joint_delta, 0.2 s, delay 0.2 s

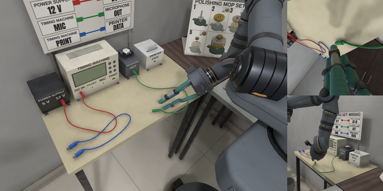R joints -8 62 68 128 -98 -55 87, 448 43 51, 29 76 -58, -21 -54 -82, 24. Torso joints 842. Camera 138 429 633, 50 -44 -75, -59 -80 7

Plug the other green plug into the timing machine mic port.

R492498507494512498498500
